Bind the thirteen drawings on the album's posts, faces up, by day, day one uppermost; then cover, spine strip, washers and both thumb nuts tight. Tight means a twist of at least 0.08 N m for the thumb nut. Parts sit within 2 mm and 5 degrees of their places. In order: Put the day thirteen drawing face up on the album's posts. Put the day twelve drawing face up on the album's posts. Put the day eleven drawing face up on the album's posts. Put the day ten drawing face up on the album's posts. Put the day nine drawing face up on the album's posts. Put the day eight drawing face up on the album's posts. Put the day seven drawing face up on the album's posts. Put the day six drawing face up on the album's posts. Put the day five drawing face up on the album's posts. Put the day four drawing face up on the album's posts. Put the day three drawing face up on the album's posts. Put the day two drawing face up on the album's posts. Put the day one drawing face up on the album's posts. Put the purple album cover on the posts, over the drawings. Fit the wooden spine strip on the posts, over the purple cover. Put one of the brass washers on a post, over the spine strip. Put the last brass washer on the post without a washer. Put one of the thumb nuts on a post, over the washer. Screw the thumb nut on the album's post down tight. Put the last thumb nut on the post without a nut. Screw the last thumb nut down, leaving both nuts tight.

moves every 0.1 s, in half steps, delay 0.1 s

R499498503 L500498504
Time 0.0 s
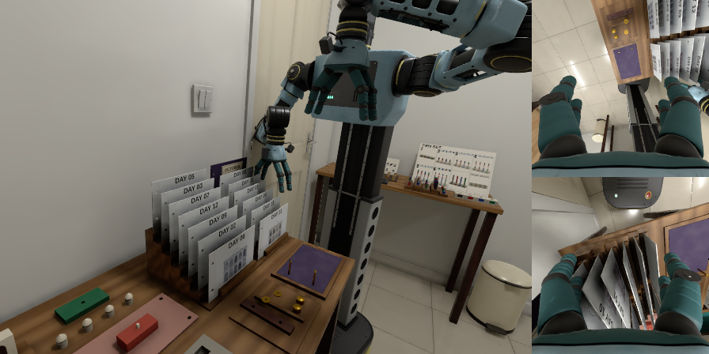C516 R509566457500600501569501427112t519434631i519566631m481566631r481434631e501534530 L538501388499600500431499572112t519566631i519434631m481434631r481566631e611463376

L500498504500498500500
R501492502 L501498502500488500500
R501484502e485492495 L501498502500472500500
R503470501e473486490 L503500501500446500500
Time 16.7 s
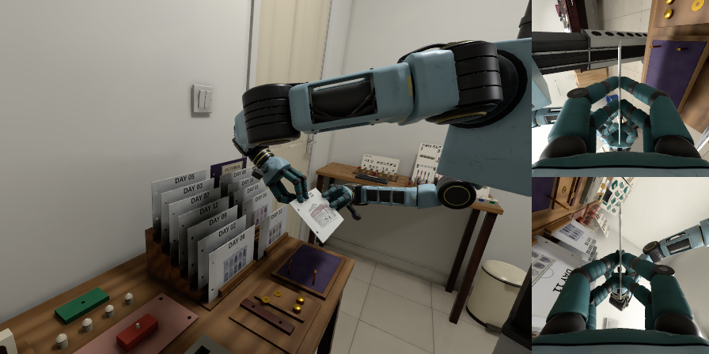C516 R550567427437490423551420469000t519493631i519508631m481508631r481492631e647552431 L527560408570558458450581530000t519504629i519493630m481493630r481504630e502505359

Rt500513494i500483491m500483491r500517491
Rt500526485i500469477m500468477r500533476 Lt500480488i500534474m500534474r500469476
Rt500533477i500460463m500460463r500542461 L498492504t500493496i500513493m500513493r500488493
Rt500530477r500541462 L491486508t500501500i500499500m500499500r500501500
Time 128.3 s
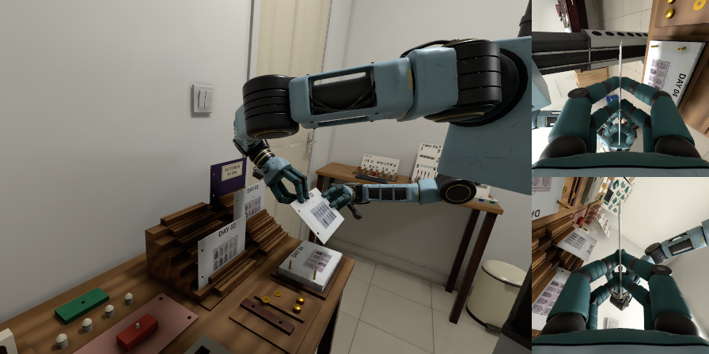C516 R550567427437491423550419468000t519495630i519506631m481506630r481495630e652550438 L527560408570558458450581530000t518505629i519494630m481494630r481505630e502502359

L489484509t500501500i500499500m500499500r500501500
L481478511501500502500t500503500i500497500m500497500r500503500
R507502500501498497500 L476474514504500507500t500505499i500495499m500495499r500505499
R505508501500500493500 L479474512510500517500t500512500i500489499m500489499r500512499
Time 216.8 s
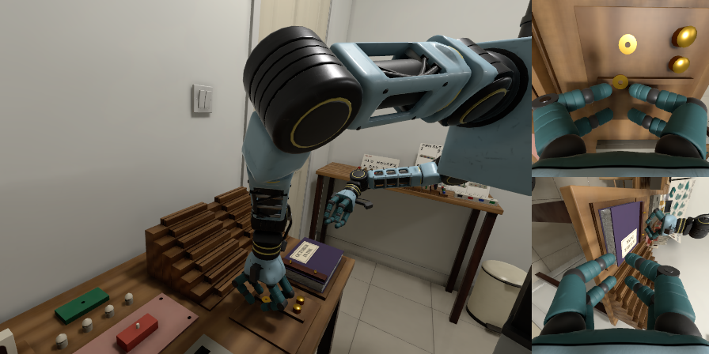C516 R562591445445548432469412463012t518486631i519514631m481514631r481486631e662540457 L506609366502600501586499449018t519517609i519483609m481483609r481517609e508497314

L502512499
Lt500495500i500505500m500505500r500495500
L503502498t500495500i500505500m500505500r500495500
L503500498t500495500m500505500r500495500
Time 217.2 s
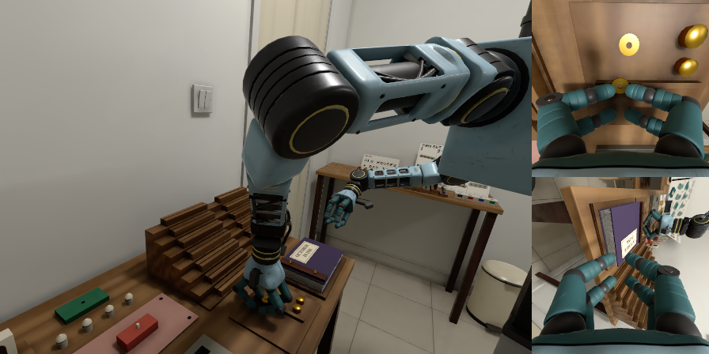C516 R562590445445548432469412463012t518486631i519514631m481514631r481486631e662540457 L505611366502600501586499449010t519512609i519487609m481488609r481513609e508499315

Lt500501500i500501500m500505500r500495500
Lt500501499i500500499m500505500r500495500
L502502499t500499499i500501499m500501500r500499500
Lt500496499i500503498m500501498r500498498
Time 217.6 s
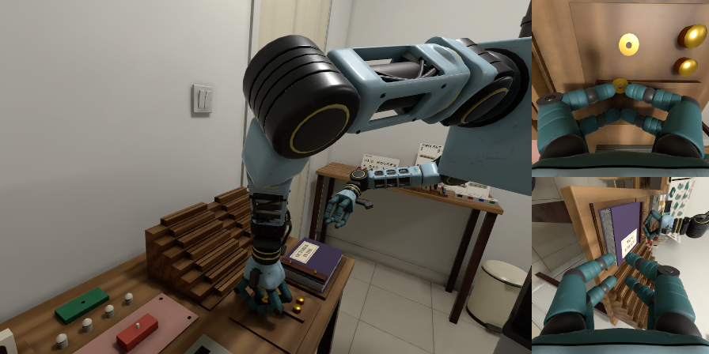C516 R562591445445548432469412463012t518486631i519514631m481514631r481486631e662540457 L505611366502600501586499449010t519513609i519487609m481493609r481507609e508499315

Lt500495499i500504498m500502497r500497497
Li500505498
Lr500498498
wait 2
L502496499
L503490501
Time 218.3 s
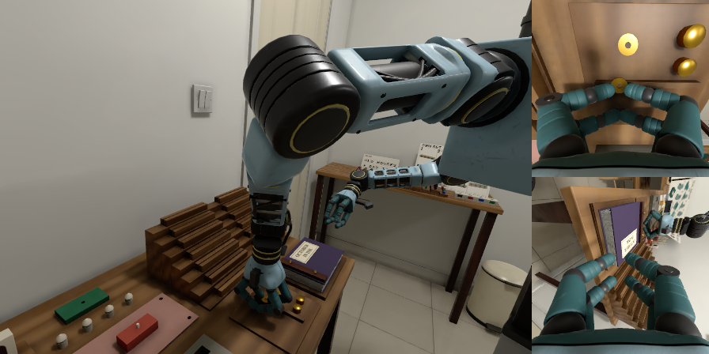C516 R562590445445548432469412463012t518486631i519514631m481514631r481486631e662540457 L506611365502600501586499449009t519511610i519486609m481493608r481507608e508498315

L503476501
L505462501
L512452505
L522446510
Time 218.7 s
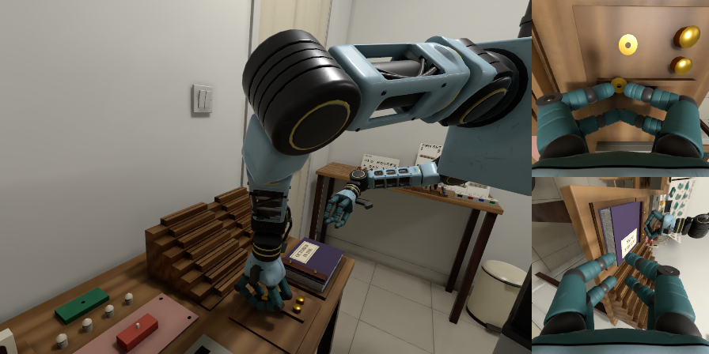C516 R562591445445548432469412463012t518486631i519514631m481514631r481486631e662540457 L506609366502600501586499449009t519511610i519486610m481494608r481507608e508497314

L545450522
L569458534
L594472545
L608484550
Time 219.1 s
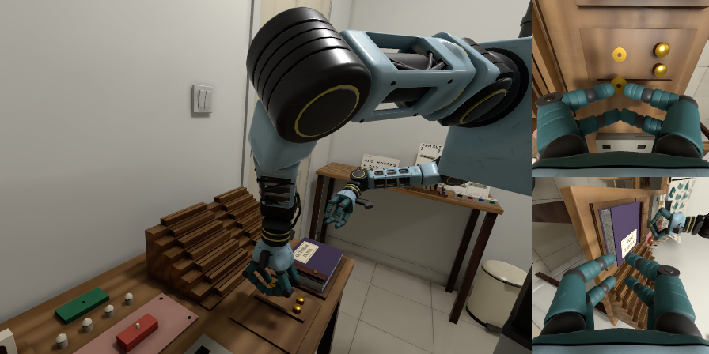C516 R562590445445548432469412463012t518486631i519514631m481514631r481486631e662540457 L511601368501600501586499449009t519511610i519486610m481494608r481507608e508494312

L610492549
L600496543
L577496531
L552496521
